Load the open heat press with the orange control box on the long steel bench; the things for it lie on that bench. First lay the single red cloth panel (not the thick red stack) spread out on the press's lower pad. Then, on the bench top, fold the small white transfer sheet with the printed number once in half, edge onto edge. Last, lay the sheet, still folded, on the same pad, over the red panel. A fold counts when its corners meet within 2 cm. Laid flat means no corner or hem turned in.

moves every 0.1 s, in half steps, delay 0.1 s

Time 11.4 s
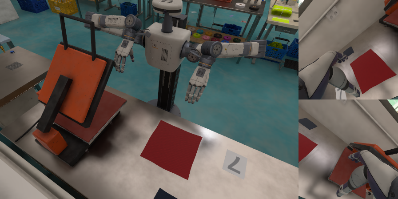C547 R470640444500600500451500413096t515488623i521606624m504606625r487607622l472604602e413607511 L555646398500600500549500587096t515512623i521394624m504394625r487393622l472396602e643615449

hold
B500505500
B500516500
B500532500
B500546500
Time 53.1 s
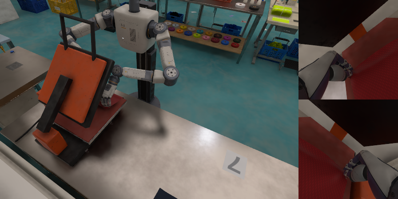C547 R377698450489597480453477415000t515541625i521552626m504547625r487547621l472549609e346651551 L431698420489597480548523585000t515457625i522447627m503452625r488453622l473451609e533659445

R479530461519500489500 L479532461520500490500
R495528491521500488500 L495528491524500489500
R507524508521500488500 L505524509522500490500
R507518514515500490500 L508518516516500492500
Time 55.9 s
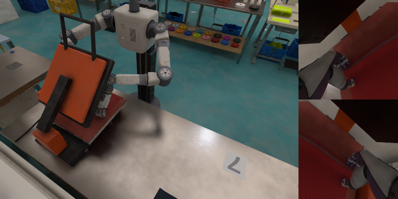C547 R374707445500600500451500413045t515518624i521578625m504578625r487576621l473578609e350651542 L428707414500600500549500587045t515482624i521420624m504425625r488424621l473422609e524660444

R494502489t500511499i500499500m500498500 L495502491t500495499i500501500m500501500r500503500l500504500
R496502491t501514498i500497500m500496500 L495504491t500490499i500501500m500502500
R496502491t501510498m500496500r500498500l500498500 L495504491
R497500493t500503500m500496500r500497500l500497500 L495504491m500501500r500502500l500502500
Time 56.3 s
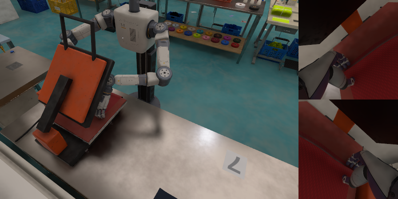C547 R373707443500600500451500413031t516529623i521575625m504575625r487574621l473576609e351651541 L427707413500600500549500587036t515476624i520424625m504427625r488427621l473425609e523659444

Rt499487502i500502500m500501501r500503500l500503500 Lt500499500i501501500m500502500r500503500l500503500
Rt499487502 Lt500509501m500497501r500497500l500496500
Ri500502500m500502500 Li501500501
Rt500496500m500502500r500501500l500501500 Lt500508501i500499501m500495501
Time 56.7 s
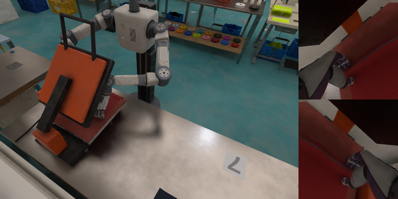C547 R372707442500600500451500413040t515520625i521575625m504574625r487576622l472578609e351651540 L426707412500600500549500587036t515477624i521425625m504427625r488427621l472425609e522659444

Lt500505500
Lt500503500
L502506499
Lt500499500
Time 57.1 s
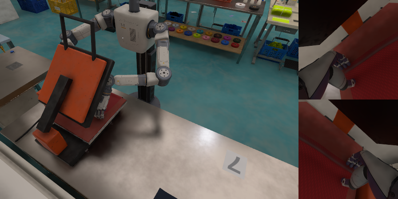C547 R372707442500600500451500413043t515518624i521576625m504576625r487576622l472578609e351651540 L426707412500600500549500587044t515483624i521425626m504424625r488425621l472422609e522659444

hold
hold
hold
hold
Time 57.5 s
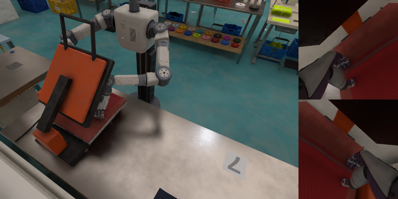C547 R372707442500600500451500413043t515518624i521576625m504576625r487576622l472578609e351651540 L426707412499600500549500587043t515482624i521425626m504424625r488425621l472422609e522659444

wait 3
Li500500499m499499500
R499502498
hold
R499498498t500509500i500492500m500492500r500492500l500491500 L502502499500500500500t500491500i500508500m500508500r500508500l500509500
R500488500493500505500t500513500i500488500m500488500r500488500l500488500 L503492501493500503500t500488500i500511501m501512500r500511500l500513500
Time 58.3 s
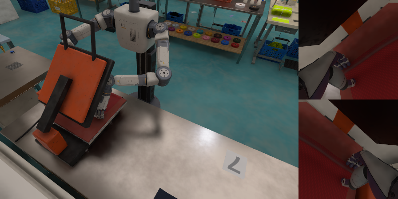C547 R372707442500600500451500413043t515518624i521576625m504576625r487576622l472578609e351651540 L426707412500600500549500587043t515482624i521425625m503424625r488425621l472422609e522659444

R500478500486500509500t500512500i500488500m500488500r500488500l500488500 L503480501485500506500t500488500i500510501m501512500r500511500l500512500
R498470501479498512500t501509498i500495499m500497499r500494500l500495500 L502468499478500510500t500497499i500501500m500501500r500505500l500504500
R496470495473498514500t500499500i500498500m500499500l500498500 L498468494475500514500t502482494i500509497m500505498r500505500l500504500
R491482488472500517500t500504498i500497499m500498499r500497500l500497500 L493480488472500517500t500497500i500505500m500504500r500503500l500502500
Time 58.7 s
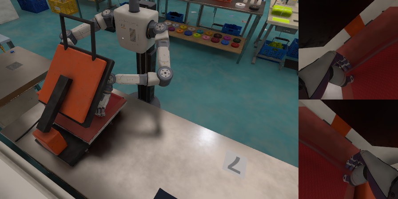C547 R372703442495600492451490413017t515532624i521563625m504564625r487563622l472565609e350651543 L427704411496600492549509587020t515470624i521435626m504435625r488436621l472435609e524659444

R492496484472500517500t501518494i500489497m500493498r500498500l500498500 L490494485470500518500i500503500
R493512486472500517500t500498500i500500501m500499500 L492512484470500516500t499505502m500499501
R495524491473500514500t500500501i500500501m500500501e504530516 L495522491473500514500t501486495i499508497m500504498
R499530498478500510500t499490504i500504502 L499528498479500512500t500499500i500501500m500501500
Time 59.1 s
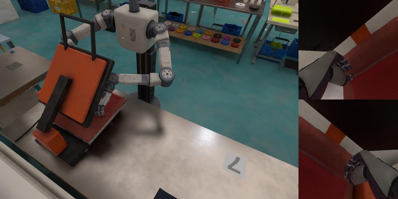C547 R370701438484595473454469417002t516541621i521557624m504560624r487561622l472563609e350655546 L425701408485595472546531583012t515466624i521440625m504439625r488439621l472437609e527663446

R501524502484500508500t500502500i500497499m500499500 L501524504485500510500t501493498i500503499m500503499e511518511
R503518503t500498501i500501500m500499500 L501518504t501491497i500504499m500503499e507508506
Ri500501500 Lt499506502i500497501m500499501e503502501
Lt499510503
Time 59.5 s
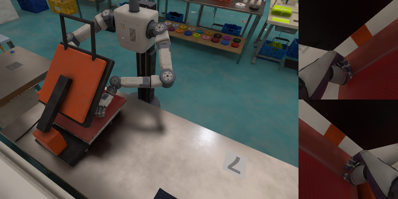C547 R370706438479590462456456421010t515535624i521558625m504561625r487561622l472563609e351659548 L424706408479590462544544578000t516457621i521444623m504442624r488439621l472437609e529667448

hold
hold
Lt500503501
Rt499497501
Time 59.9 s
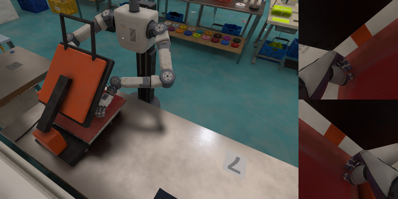C547 R370706438479590462456456421011t515535624i521560625m504561625r487561622l472563609e351660548 L424706408479590462544544579010t515465624i521440625m504440625r488439621l472437609e529667448

Lt500503501
R500504500 L500504500
Rt500496501 Lt500504501
R500506500 L500506500
hold
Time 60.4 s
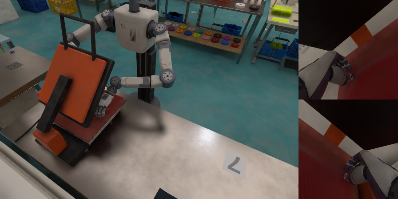C547 R370706438479590462456456421011t515535624i521560625m504561625r487561622l472563609e351660548 L424706408479590462544544579010t515465624i521440625m504440625r488439621l472437609e529667448

hold
R497506497500500500500t499495501 L498506494t499505501
R494506489496500501500t499494501 L493506488496500501500t499506501
R488506479493500505500 L487506477493500503500
R481508467489500506500 L482508468489500506500
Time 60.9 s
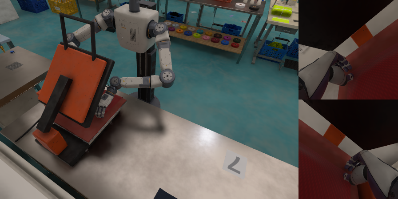C547 R370706437478589460456455422012t515534624i521560625m504561625r487561622l472563609e351660548 L424706407478589460544545578012t515467624i521440625m504440625r488439621l472437609e529667448

R476508460488500507500t500495501 L478508459488500507500t500504501
R476506458488500507500 L476508458488502507500
R476506458488500507500 L476506458488500507500
R478504457488500507500 L476504458488500507500
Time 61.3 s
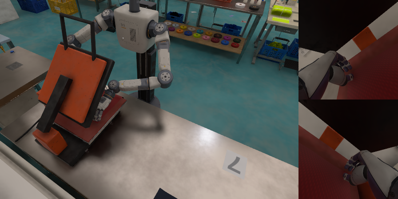C547 R365705430474585454459447426012t515533624i521560625m504561625r487561622l472563609e353662545 L420705399474585454542553574012t515467624i521440625m504440625r488439621l472437609e526669449

R478504459486500507500 L478504457486500507500
R476502460486500509500 L478502457486500507500t500503501
R476502460486500509500 L476502460486500507500
R478500459486500507500t501496501 L476500460486500507500
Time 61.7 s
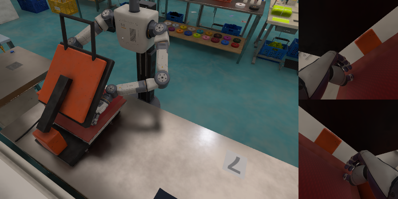C547 R361705422470579446462438431014t515532624i521560625m504561625r487561622l472563609e356665542 L415705391470579446539561569014t515468625i521440625m504440625r488439621l472437609e521671450

R480500463488500507500t501498501 L479500465488500507500t500501500
R484498470489500506500 L482498470489500506500
R488498479491500505500 L488498479493500505500
Rt500499500 Lt500499500
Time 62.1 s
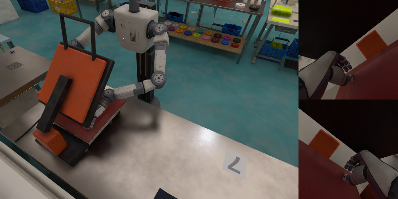C547 R357704415466573441464432436015t516531625i521560625m504561625r487561622l472563609e360667538 L411704384467573440536568564014t515469625i521440625m504440625r488439621l472437609e516673451

R497500497t499500500 L499500496t500498500
R499500498t499501500 L500500500498500501500
Rt500502499
Rt500502499
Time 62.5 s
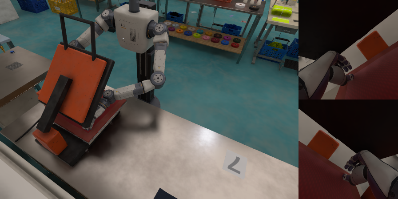C547 R356704414466572440465430437015t515531625i521560625m504561625r487561622l472563609e361668537 L411704383466572440536569563013t515468625i521440625m504440625r488439621l472437609e515673452

Rt500502499
R505494507t500501500 L502494506
R513480523 L509482518
R525464544e471486532 L519470533
R538450567e462482548 L530458553501500502500
